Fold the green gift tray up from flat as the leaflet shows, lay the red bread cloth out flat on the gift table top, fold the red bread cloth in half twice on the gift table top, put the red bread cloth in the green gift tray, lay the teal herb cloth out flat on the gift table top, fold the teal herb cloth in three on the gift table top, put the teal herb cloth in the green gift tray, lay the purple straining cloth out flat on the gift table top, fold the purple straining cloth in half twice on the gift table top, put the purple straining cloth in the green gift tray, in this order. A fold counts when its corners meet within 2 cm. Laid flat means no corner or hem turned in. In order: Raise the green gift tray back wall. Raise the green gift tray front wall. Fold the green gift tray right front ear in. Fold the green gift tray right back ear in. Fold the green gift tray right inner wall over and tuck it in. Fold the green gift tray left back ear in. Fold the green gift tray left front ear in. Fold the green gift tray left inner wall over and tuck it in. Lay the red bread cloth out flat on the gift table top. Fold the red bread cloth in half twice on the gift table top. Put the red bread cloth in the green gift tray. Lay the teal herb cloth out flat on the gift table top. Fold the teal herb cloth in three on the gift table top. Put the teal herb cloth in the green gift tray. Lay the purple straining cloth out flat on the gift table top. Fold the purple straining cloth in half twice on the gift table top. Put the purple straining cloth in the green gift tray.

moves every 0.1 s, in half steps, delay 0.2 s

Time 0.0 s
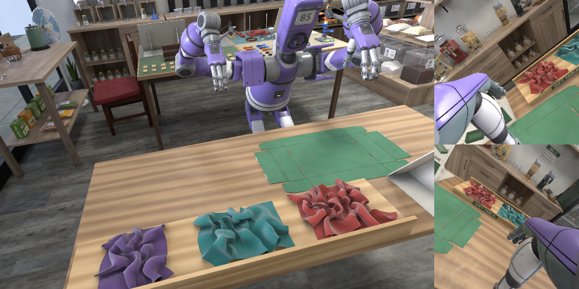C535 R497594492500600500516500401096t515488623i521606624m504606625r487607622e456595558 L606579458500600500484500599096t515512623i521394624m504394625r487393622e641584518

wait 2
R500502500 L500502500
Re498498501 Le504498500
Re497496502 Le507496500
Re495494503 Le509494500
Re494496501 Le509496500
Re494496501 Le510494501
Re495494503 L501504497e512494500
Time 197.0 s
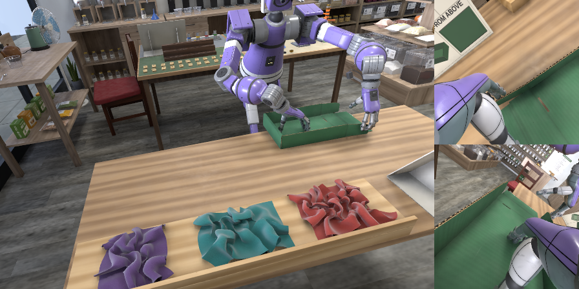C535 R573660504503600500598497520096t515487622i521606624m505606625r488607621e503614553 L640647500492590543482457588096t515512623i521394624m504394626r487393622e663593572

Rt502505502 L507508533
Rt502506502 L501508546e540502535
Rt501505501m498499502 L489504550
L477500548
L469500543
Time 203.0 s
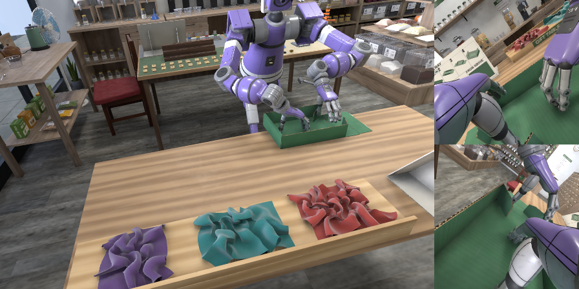C535 R573660504503600500598497521096t515490623i521606624m504606626r488607621e504614553 L610650510505597476481525595096t516512623i522395624m504394626r487393622e670606583

Rm498499500
hold
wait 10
Lt500501499
Rm499499501
hold
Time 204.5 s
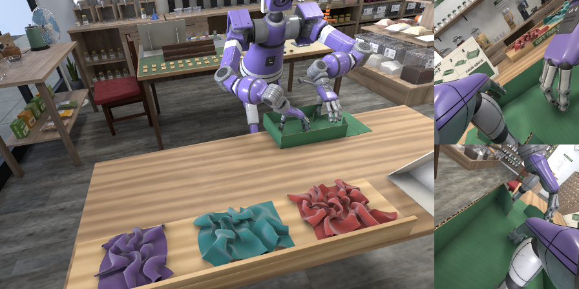C535 R573660504503600500598497521096t515489623i521606624m504607625r488607621e504614552 L610650510505597476481525595096t515512623i522395624m504394626r487393622e670606583

hold
Rm498499502
Lt500501500
hold
hold
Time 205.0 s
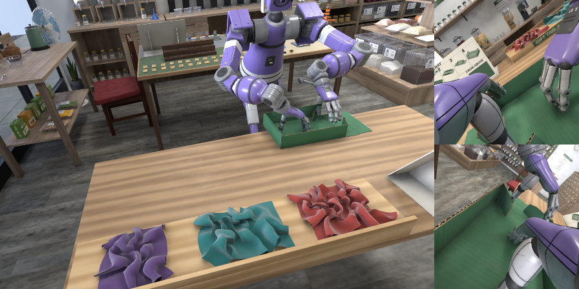C535 R573660504503600500598497520096t515489623i521606624m504607625r488607621e504614553 L610650510505597476481525595096t515512622i522395624m504394626r487393622e670606583

hold
Lt500499501
Rm498499500 Lt500498501
Lt501498501
hold
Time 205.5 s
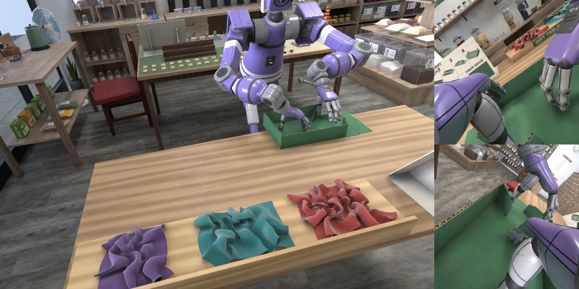C535 R573660504503600500598497521096t515490623i521606624m504606626r488607621e504614553 L610650510505597476481525595096t515513622i522395624m504394626r487393622e670606583

Lt501499500
hold
hold
hold
hold
